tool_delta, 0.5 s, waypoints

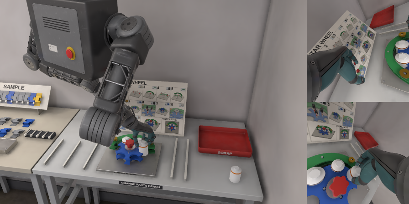R -50 769 1012, 0 100 -1, 93 1 37, 38, tips 15 19 124, 23 71 125, 6 72 125, -10 42 56. L -215 719 1215, 0 100 0, -84 0 -54, 34, tips 15 -13 125, 15 -81 126, 6 -44 74, -10 -40 66. Base. Camera 860, 0 48 88, 100 0 0

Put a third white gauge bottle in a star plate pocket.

R500501527500500500508t500495500i500504500m500505500r500500500 L500500500500500500499t500500500i500500500m500500500r500500500 B500500500
